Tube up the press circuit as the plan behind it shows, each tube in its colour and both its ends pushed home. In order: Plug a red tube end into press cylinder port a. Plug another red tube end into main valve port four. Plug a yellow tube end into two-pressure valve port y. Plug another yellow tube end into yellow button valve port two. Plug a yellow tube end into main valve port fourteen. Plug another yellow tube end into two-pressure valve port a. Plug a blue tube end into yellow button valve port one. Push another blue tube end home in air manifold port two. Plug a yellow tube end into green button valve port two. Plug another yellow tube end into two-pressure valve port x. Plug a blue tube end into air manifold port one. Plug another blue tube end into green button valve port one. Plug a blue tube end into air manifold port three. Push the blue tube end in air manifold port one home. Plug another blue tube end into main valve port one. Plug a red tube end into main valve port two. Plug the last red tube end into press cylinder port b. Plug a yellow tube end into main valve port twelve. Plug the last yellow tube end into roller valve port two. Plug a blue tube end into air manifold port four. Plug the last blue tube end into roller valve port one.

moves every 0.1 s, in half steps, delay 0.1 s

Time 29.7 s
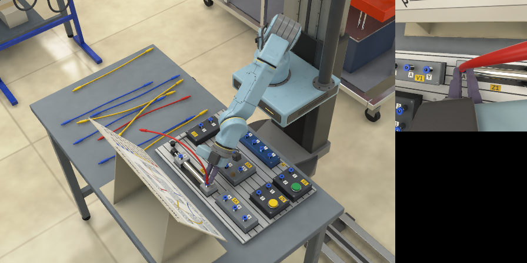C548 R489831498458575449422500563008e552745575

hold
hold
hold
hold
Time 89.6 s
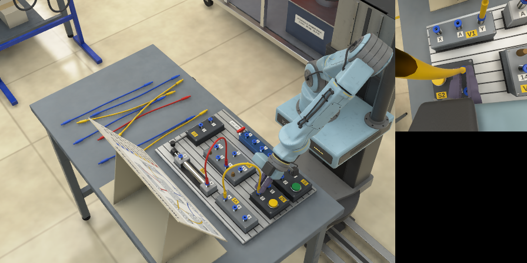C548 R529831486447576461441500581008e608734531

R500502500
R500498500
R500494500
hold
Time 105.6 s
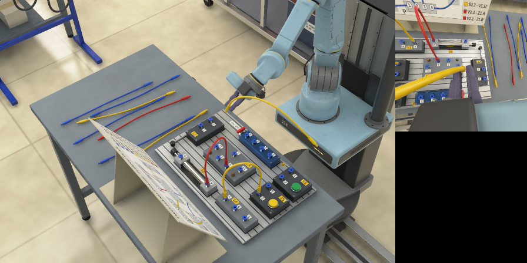C548 R508793542430563466438469572008e592709601

hold
hold
hold
hold
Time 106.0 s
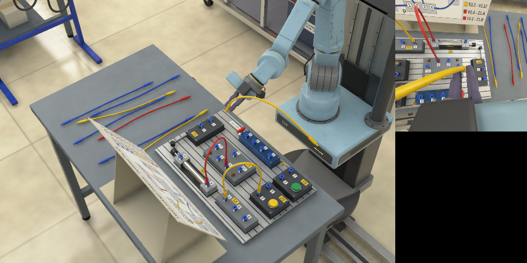C548 R508793542430563466438469572008e592709601

hold
hold
hold
hold
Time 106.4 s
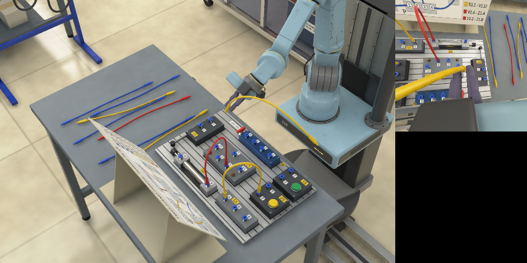C548 R508793542430563466438469572008e592709601

hold
hold
hold
R507504485500502498500
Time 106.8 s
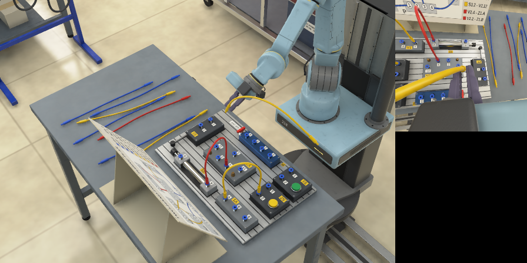C548 R508793542430563466438469572008e592709601

R517510468497504494500
R524516456495504490500
R527522449495504490500
R527528447495506488500
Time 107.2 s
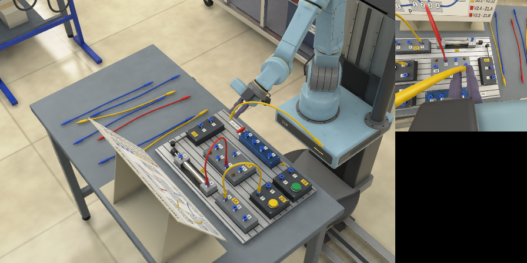C548 R512795534432565466438474574008e591709596

R525534445495506486500
R519538450493506487500
R516542452493506487500
R510548457493504485500
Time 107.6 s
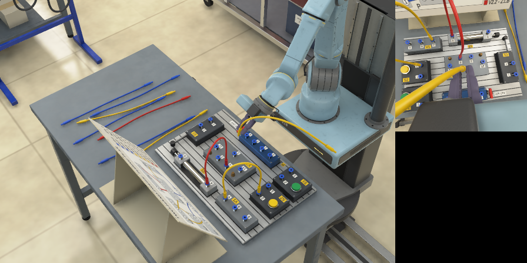C548 R517803523437570466440484578008e590710584

R506552459493502485500
R503554464495502486500
R501554470495502486500
R496556478495502488500
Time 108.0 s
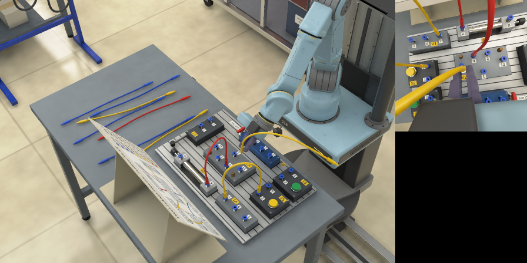C548 R518815514444575465441494580008e585713570

R493554487495502492500
R493542493495500494500
R498532498
R500516500498500498500
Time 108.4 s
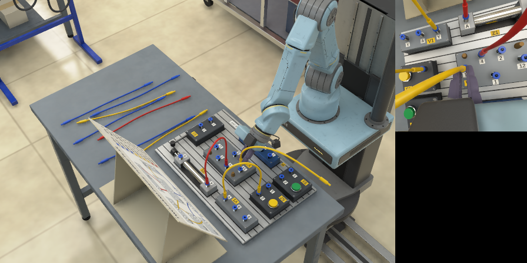C548 R517826511448577462441500581008e573718563

R500506498
hold
R500500500
hold
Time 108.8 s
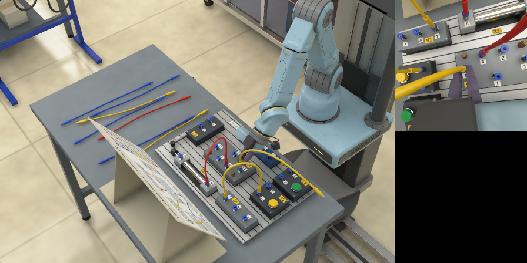C548 R517827511448577462441501581008e571718563

hold
hold
R498500502
hold
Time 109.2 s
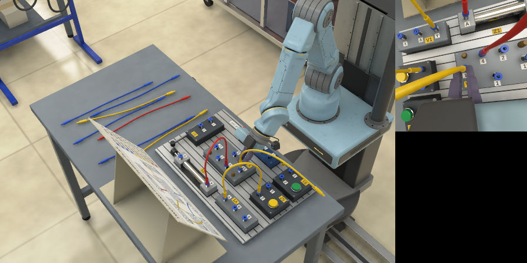C548 R517827511448577462441500581008e572718563

hold
hold
hold
hold
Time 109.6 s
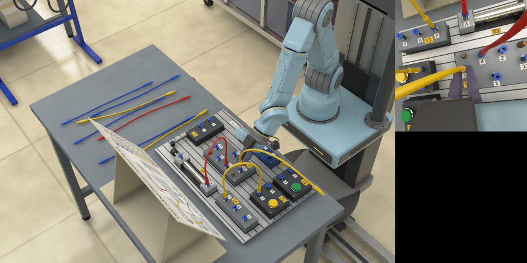C548 R517827511448577462441500581008e571718563

hold
hold
hold
hold
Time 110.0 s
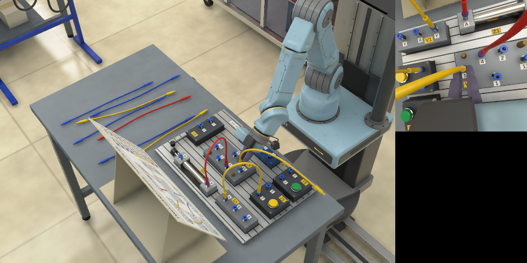C548 R517827511448577462441500581008e571718563

hold
hold
hold
hold
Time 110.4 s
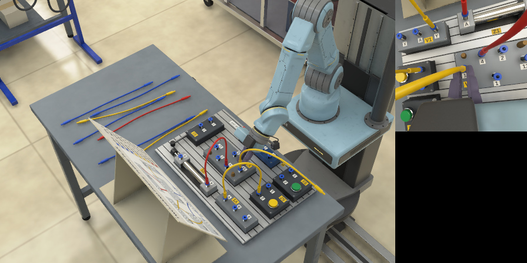C548 R517827511448577462441500581008e571718563

R500502500
R500506500
hold
hold
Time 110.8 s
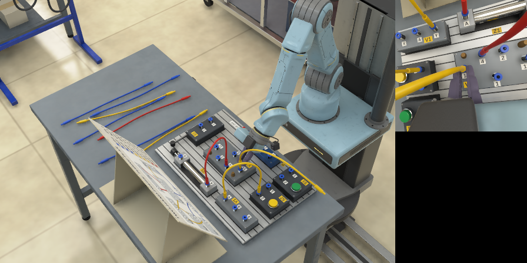C548 R517828511448577462441500581008e571719563

R500500502
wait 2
R500502500
R500506500
R500508500
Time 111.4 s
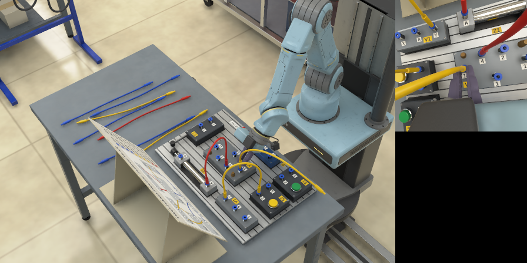C548 R517828511448577462441500581008e570719563

R500506500
hold
hold
R500510502
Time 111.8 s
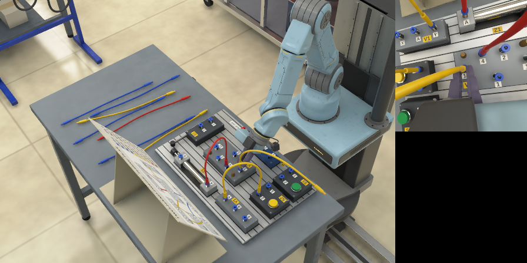C548 R517829511448577462441501581008e570719562

R500516502
R500520502
R500522502
R500524502
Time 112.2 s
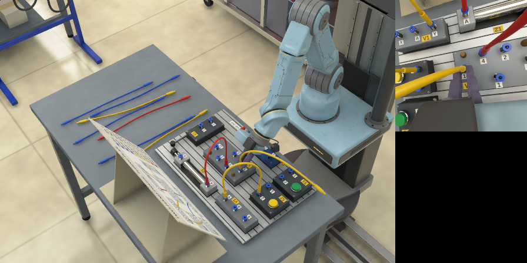C548 R517831511447576461441500581008e568720561

R500524502
hold
hold
hold
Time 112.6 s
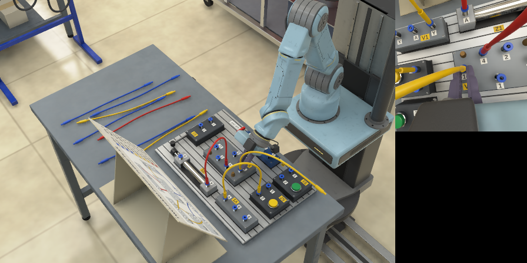C548 R517831511447575461441500581008e567720561

hold
hold
hold
hold
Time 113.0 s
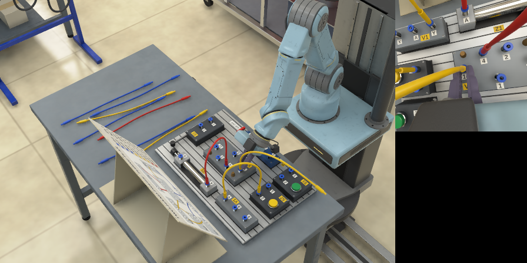C548 R517831511447575461441500581008e567721561

hold
hold
hold
R500510502
